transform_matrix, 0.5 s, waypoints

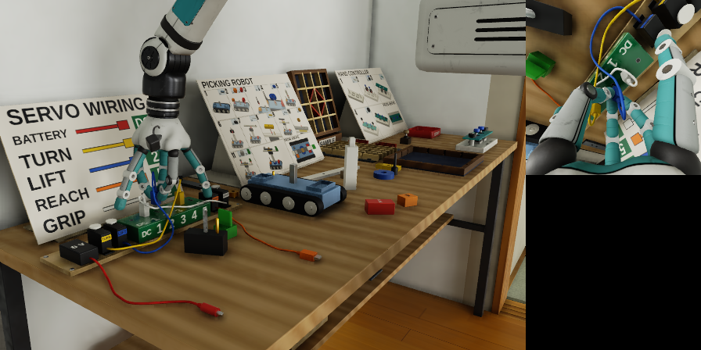R 665 262 75, 6 7 -100, 100 -1 6, 6, tips 0 -10 144, 90 -29 145, 7 15 147, -5 3 142, -90 -29 145. Base. Camera -129 661 342, 75 -61 -26, -64 -77 0
matrix: 0.003 0.998 0.062 0.665 0.997 -0.008 0.072 0.262 0.072 0.061 -0.995 0.075; gripper: 0.006; thumb: 0.000 -0.010 0.144; index: 0.090 -0.029 0.145; middle: 0.007 0.015 0.147; ring: -0.005 0.003 0.142; little: -0.090 -0.029 0.145
base: 0.000 0.000 0.000

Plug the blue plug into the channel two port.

matrix: 0.003 0.998 0.069 0.665 0.997 -0.008 0.071 0.262 0.072 0.069 -0.995 0.067; gripper: 0.000; thumb: 0.000 0.005 0.134; middle: -0.003 -0.004 0.135; ring: 0.002 -0.002 0.137; little: -0.090 -0.030 0.145
base: 0.000 0.000 0.001
